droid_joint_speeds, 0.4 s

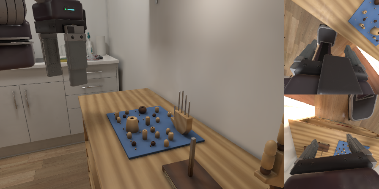R joints 89 18 15 110 0 38 -89, 68 -547 321, 0 0 -100, 0 100 0, 94. L joints -39 24 19 105 0 32 39, 347 -48 276, 0 0 -100, 0 -100 0, 94. Torso joints 830. Base. Camera -79 -898 394, 67 67 -31, 70 -71 0

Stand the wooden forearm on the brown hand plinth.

[0.00, 0.01, 0.00, -0.01, 0.00, 0.01, 0.00, 0.00, -0.01, 0.00, 0.00, 0.00, -0.01, 0.01, 0.01, 0.00, 0.000, -0.006, -0.006, 0.036]
